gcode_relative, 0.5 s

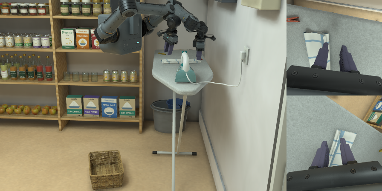R 401 -27 973, -27 17 -95, -89 33 32, 30. L 556 116 934, -16 28 -95, 48 -82 -33, 30. Base. Camera 1482 -1874 1383, -54 78 -32, 82 57 1

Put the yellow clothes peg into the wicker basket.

T1 G91 G1 X-45.5 Y43.2 Z0.7 A-2.3 B-4.2 C27.8 S29.7
T2 G91 G1 X9.2 Y-7.3 Z29.9 A-4.5 B-2.6 C-18.2 S29.6
